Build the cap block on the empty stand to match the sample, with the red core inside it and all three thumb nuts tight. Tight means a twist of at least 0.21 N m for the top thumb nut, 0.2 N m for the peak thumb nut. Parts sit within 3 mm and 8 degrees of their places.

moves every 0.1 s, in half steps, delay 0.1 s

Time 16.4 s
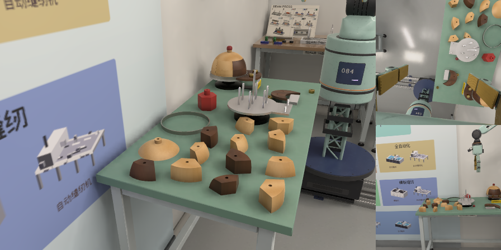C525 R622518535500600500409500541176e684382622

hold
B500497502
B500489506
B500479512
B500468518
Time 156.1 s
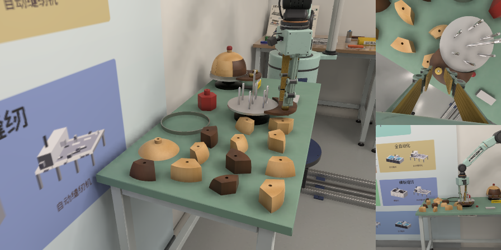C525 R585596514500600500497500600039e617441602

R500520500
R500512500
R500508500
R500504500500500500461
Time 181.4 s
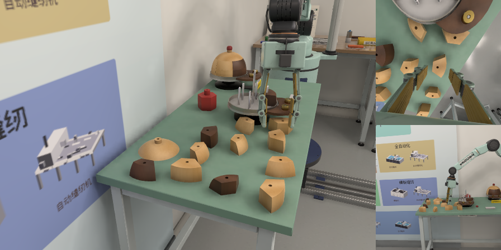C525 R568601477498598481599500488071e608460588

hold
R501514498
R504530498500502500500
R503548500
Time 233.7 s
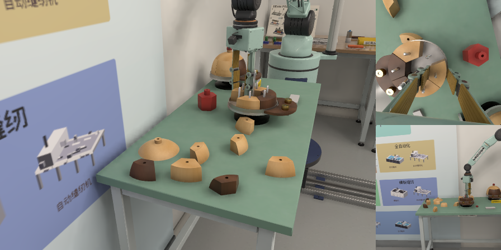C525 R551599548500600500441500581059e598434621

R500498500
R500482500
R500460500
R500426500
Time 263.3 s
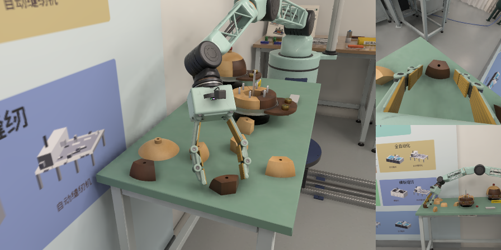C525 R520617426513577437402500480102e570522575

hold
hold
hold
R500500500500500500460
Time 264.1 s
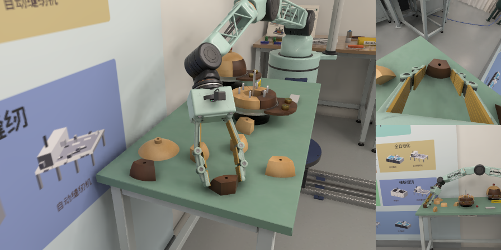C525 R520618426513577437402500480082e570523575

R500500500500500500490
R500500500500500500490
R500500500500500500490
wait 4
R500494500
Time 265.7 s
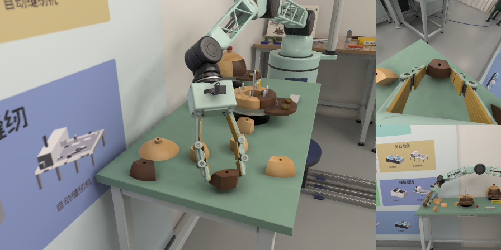C525 R520613426513577437402500480081e571520576

R505470510501504498500
R513458527506512500500
R523458544511518499500
R532456557515522498500
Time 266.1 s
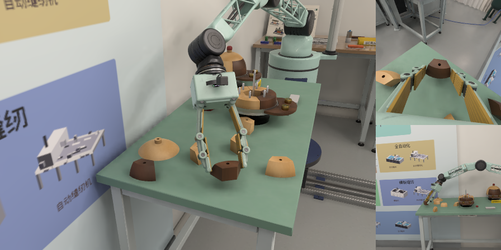C525 R522607429510577437401502487081e572510578

R537464567520524496500
R542470574520528496500
R546466581518532497500
R548462585520534499500
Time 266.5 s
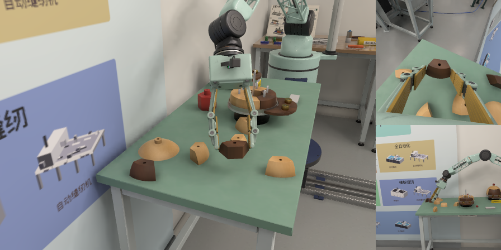C525 R529599445499581442400505508081e582483585

R547464583521536497500
R546466581518536497500
R545468576517534499500
R542468574514532499500
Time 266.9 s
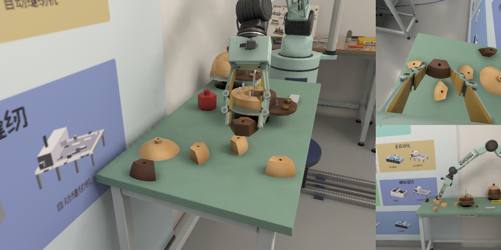C525 R540592463486586451406505535081e596460593

R540468572513532501500
R540468572511532502500
R537470570510534504500
R534472570510534504500
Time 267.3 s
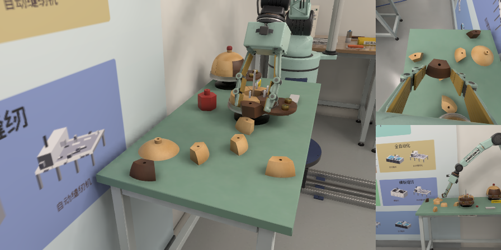C525 R549585479475588460417502556081e608445602

R539468571507534504500
R537468573506534505500
R537468573505534507500
R539468577505536507500
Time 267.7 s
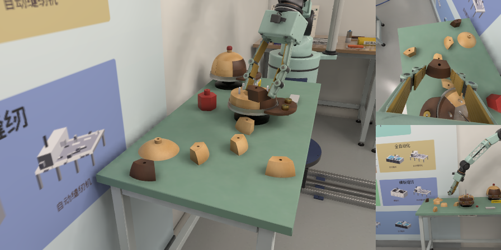C525 R557578495464588469434499575081e619434610

R544464581503540508500
R544464584501540511500
R544466586499540513500
R543480585499540513500
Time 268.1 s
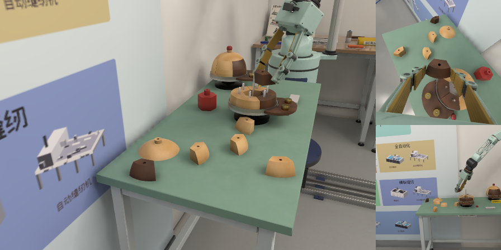C525 R568571513451584478457498590081e631425619

R542502582498538511500
R540526575498536511500
R536542568497532513500
R524546548499524510500
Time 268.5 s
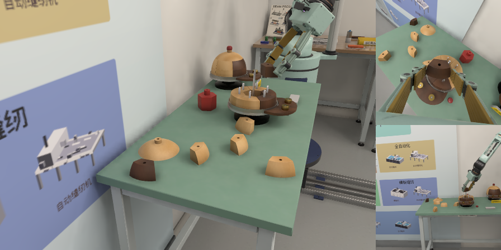C525 R577573531440579488481501598081e640421623

R514538526500514506500
R505522510
R500508500
R498500499500502500500
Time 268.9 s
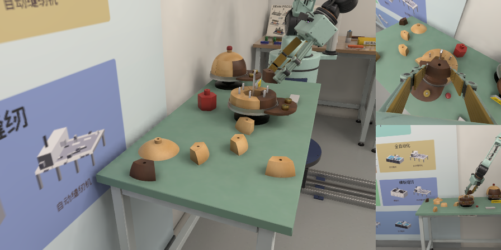C525 R580580537436577494490500600081e644424617

hold
hold
hold
R502502501
R500504503
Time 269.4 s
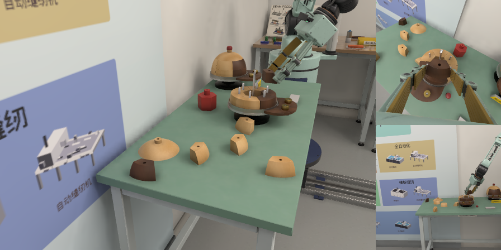C525 R580580537436577494491500600081e644424617

R500506503
R500510500
R500512500
R500512500502498501500
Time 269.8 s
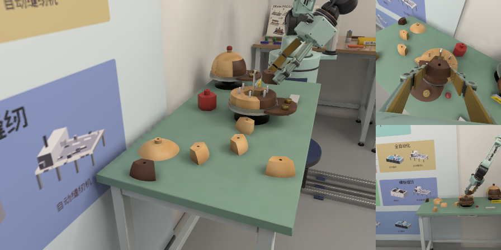C525 R580581537436576494491500600081e644425616

R502510501
R500510500
R500510500
R500512500
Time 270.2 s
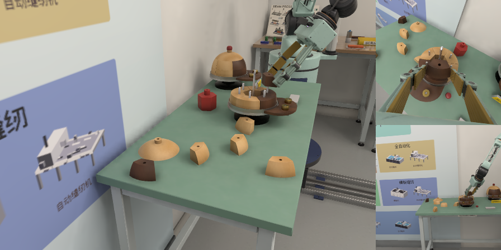C525 R580584537435576494490500599081e644426614

R501510498
R501510498
R501510498498500499500
R500512500
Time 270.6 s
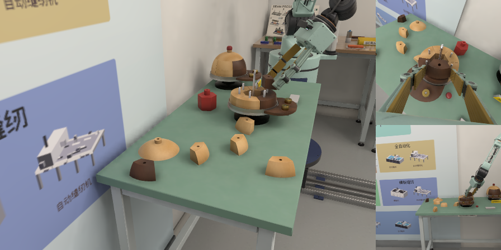C525 R580586537435576494490500600081e643427613

R500510500
R501510498
R501510498
R501512498
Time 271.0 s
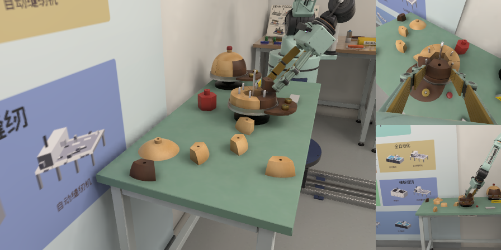C525 R580589537436576493490500600081e643428611

R500512500
R501510498
R501506498
hold
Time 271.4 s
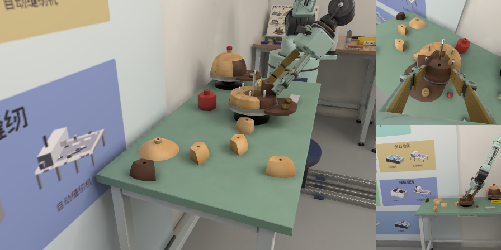C525 R580591537436576493490500600081e643430610

hold
R501500498500500500510
R501500498500500500508
hold
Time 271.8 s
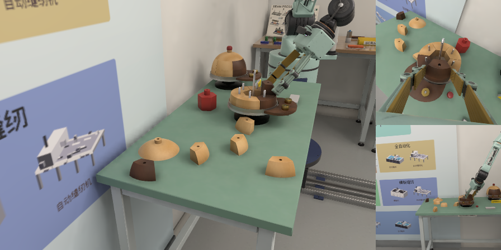C525 R580591537436576494490500600082e643430609

hold
hold
R497488500
R496472499501500498511
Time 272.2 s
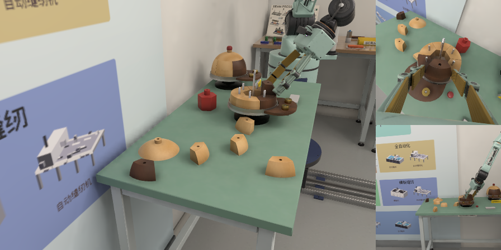C525 R580591537436576494490500600089e643430609

R489452491504498493500
R479436482508494485500
R469434475510492479500
R463440470510492477500
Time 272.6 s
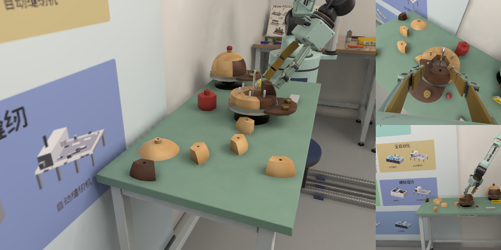C525 R578582535440580494488498599089e641425616

R458450466511492475500
R458454466511490472500
R456464462511488472500
R452474461509488471500
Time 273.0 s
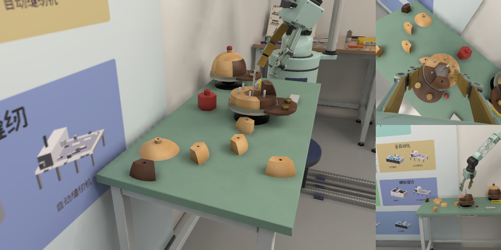C525 R569570528457590499480492598100e631423621

R452490458508486470500
R452508461508486470500
R454530462507488471500
R457552465505488473500
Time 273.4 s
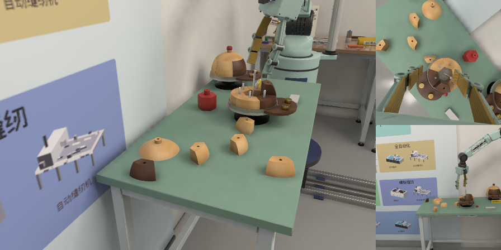C525 R560566519478598503468490594100e617431614

R458568466504488474500
R458574466504490474500
R460574467502490473500
R461578469501490474500
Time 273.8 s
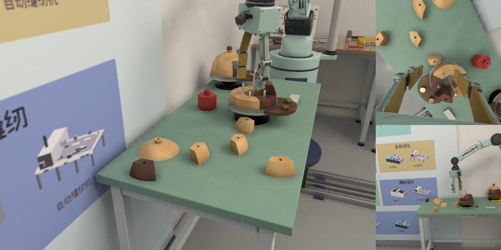C525 R550579511498600507458492591100e601448602

R464586474500490479500
R475596480500492484500
R482590487499496489500
R490570494
